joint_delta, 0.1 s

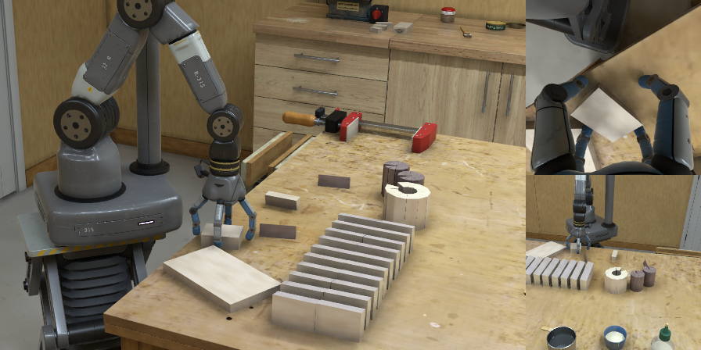R joints -54 22 130 -7 28 0, 203 231 17, 5 -3 -100, 50 87 0, 92, tips 0 -53 123, 52 0 123, 0 52 123, -52 0 123. Torso joints 255. Camera 1717 -301 772, -86 35 -37, 37 93 3

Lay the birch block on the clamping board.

R500499501500500500495t500507500i495500500m500495500r505500500
